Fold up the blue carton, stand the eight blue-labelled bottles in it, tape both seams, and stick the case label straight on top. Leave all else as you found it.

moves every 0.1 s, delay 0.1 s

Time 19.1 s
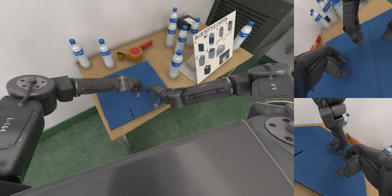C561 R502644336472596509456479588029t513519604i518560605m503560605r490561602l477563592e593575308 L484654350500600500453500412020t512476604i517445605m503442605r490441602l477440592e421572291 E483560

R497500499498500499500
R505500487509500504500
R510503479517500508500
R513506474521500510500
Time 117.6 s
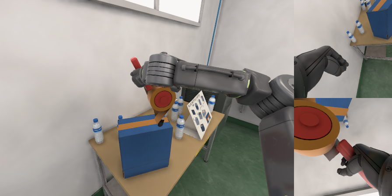C525 R498528369515488598424562519000t508521605i518531582m504525567r493521569l484527573e579532313 L384572306500600501505501400000t511463601i519460605m503459605r489458602l477456592e372556214 E477524

R524497535486494508500 L540507547513503504500
R525497532487495509500 L547507550514503505500t500500501
R524497527490496509500 L552507550515503504500e508502541
R522497522492497508500 L554507548515503504500
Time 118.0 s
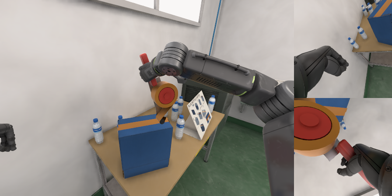C525 R504528380510504599418557506000t508521605i518531582m504525567r493521569l484527573e583535311 L395575320496599513502513401000t511463601i520460605m503458605r489458602l477456592e373557224 E477524

R520497519494498507500 L556507546516503504500
R519498517495499507500 L557508544516503504500i500499500
R519498516496499507500 L559508543516503504500
R520498516496499507500 L561508540515503504500e524509549
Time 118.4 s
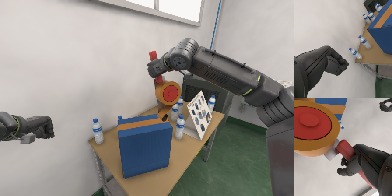C525 R511528388507512599413550500000t508521605i518531581m504525567r493521569l484527573e586538311 L412577337492595529498529404000t511463601i520459605m503458605r489458602l477456592e377558238 E477524

R522498516496500507500 L563508538515503504500
R524497515497500507500 L565508534515503504500
R524498514498501508500e508506496 L566508531515503504500
R526498514498501508500e508506496 L567508527516503504500
